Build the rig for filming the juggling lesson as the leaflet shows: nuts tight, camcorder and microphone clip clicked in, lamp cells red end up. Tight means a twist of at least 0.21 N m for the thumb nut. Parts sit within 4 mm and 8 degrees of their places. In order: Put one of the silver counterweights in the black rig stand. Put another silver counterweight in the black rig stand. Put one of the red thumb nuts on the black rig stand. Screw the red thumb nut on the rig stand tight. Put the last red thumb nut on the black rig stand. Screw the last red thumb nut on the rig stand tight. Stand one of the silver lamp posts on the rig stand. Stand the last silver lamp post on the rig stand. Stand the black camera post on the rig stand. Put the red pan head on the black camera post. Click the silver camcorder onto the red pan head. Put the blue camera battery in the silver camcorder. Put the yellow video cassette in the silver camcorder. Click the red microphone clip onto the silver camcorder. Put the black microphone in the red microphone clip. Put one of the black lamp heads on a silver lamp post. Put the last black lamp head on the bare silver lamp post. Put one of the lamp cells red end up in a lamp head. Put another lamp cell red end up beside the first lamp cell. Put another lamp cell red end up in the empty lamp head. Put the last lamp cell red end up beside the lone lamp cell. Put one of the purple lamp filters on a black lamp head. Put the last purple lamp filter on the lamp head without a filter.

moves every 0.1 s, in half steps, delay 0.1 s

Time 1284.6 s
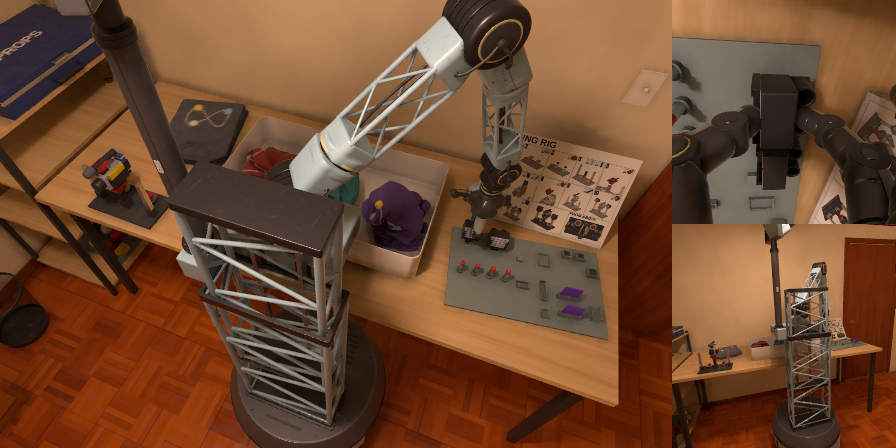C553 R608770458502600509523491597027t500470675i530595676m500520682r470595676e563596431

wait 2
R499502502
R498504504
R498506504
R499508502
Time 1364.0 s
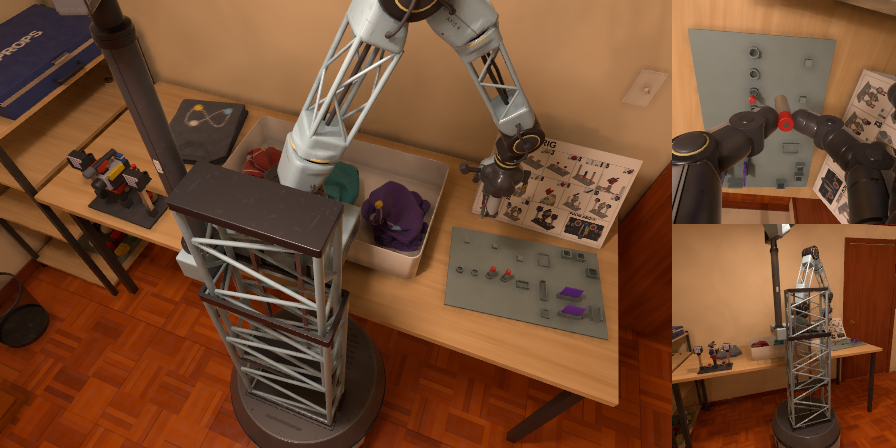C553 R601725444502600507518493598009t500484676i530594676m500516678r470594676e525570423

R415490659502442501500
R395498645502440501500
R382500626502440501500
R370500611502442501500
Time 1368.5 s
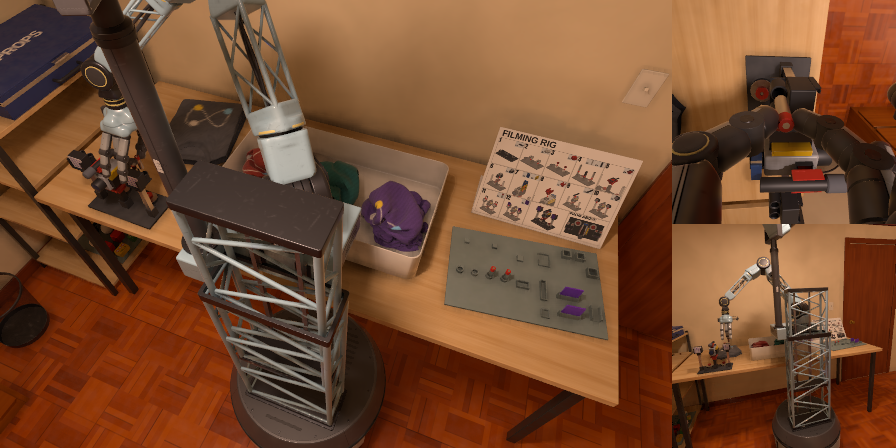C553 R351729490496600491462490408008t500484676i530594676m500516678r470594676e443589482

R501516498
R503514499
R502512501
R500510500
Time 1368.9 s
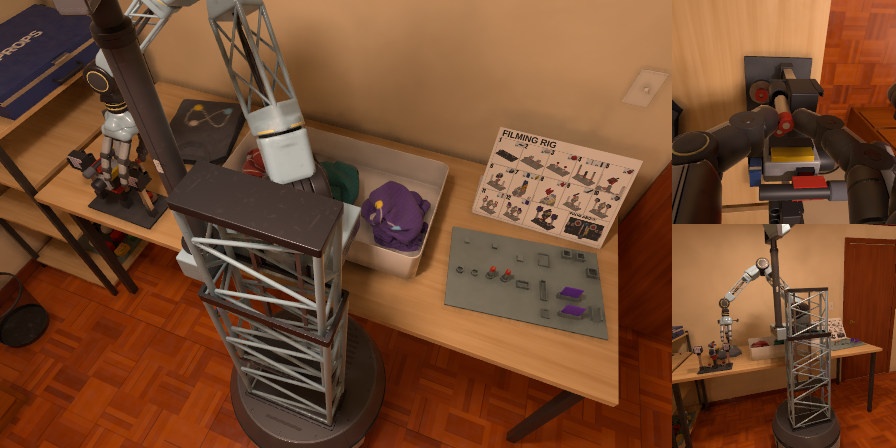C553 R350732490496600491462490408008t500484676i530594676m500516678r470594676e442590483

R500508500
hold
hold
hold
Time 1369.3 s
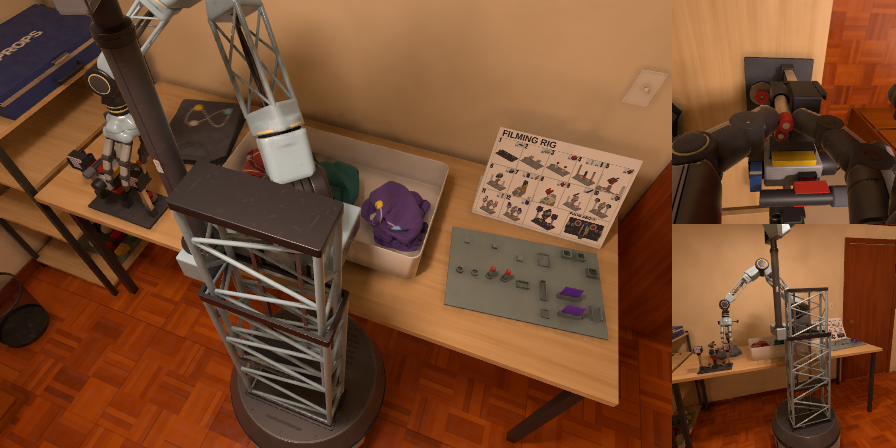C553 R350734490496600491462490408008t500484676i530594676m500516678r470594676e441591483

hold
R500502500
R500504500
R500506500
R500506500
R502506501
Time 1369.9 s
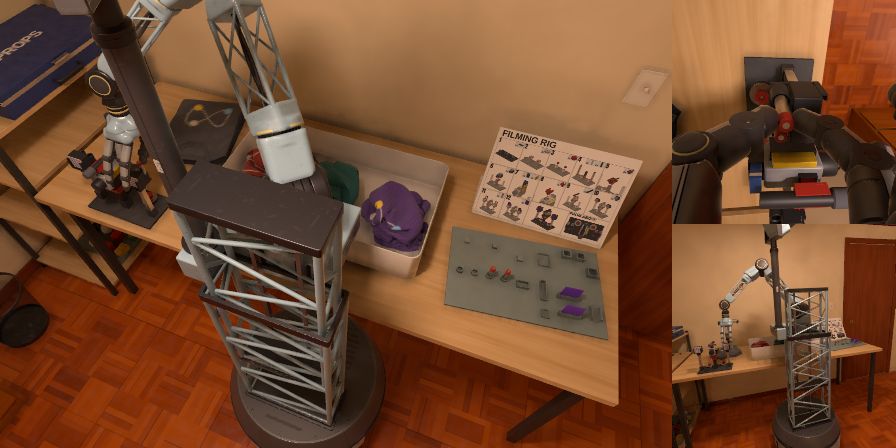C553 R350735490496600491462490408008t500484676i530594676m500516678r470594676e441591484

R502504501
R500504500
R501504498
R500504500
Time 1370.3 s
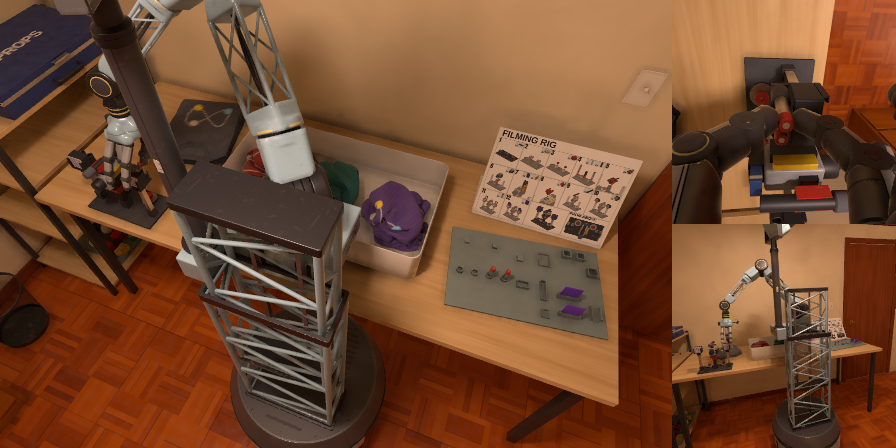C553 R350736490496600491462490408008t500484676i530594676m500516678r470594676e440592484

R500502500
hold
hold
hold
Rt500504499m500493498
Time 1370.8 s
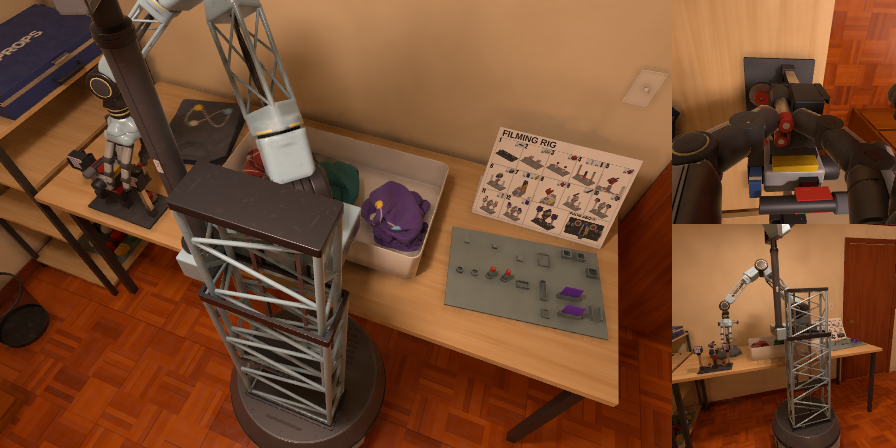C553 R350737490496600491462490408009t500484676i530594676m500516678r470594676e440592484

Rt500501500m500499500
Rt500499500m500501500
hold
Rt500499499m500500499
Rt500499499m500501499
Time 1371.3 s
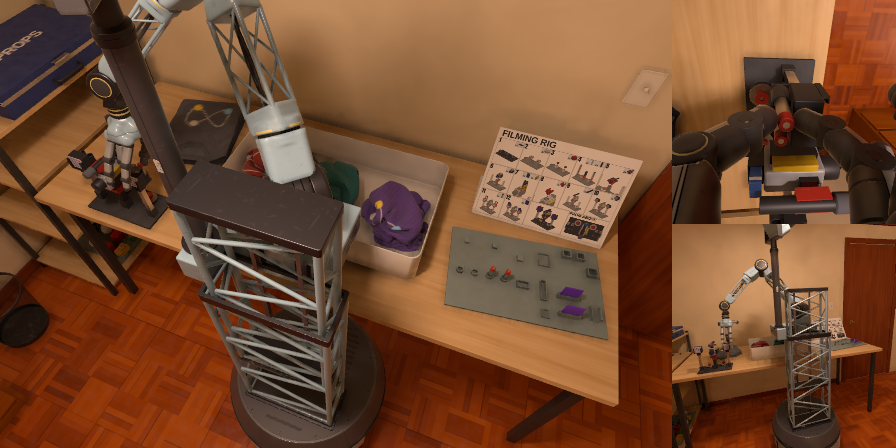C553 R350737490496600491462490408012t500482676i530594676m500518678r470594676e440592484

Rt500496500m500504500
Rt500496500
Rt500496500i500509496m500502500r500509496
Ri500517491r500517491
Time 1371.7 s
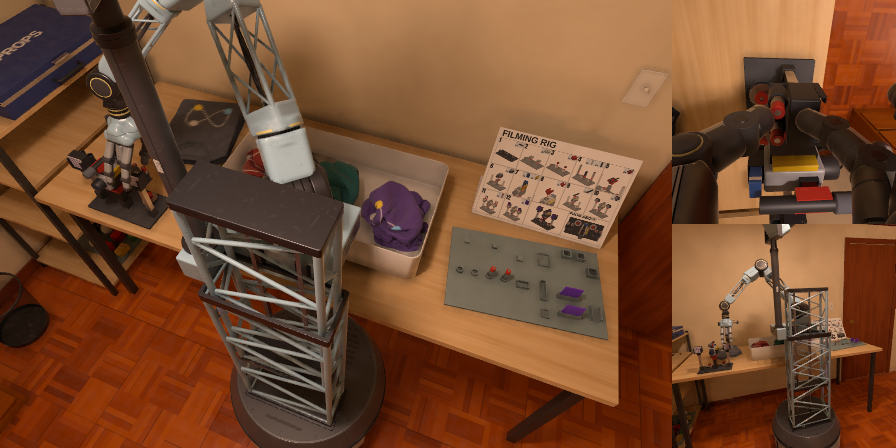C553 R350737490496600491462490408019t500479676i530595676m500521678r470595676e440592484

Ri500517490r500517490
Ri500516489r500516489
Ri500514490r500514489
Ri500511492r500511491
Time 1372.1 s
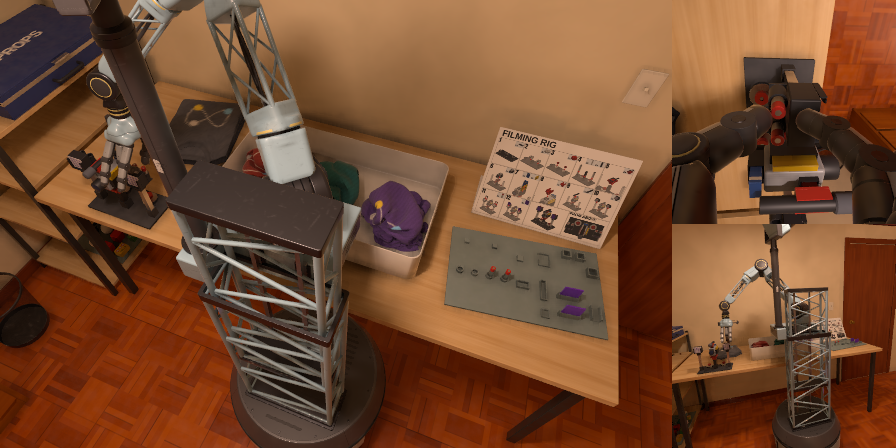C553 R350737490496600491462490408020t500477675i530616664m500521678r470615664e440592484

Ri500506495
hold
Rr500502499
Ri500503497
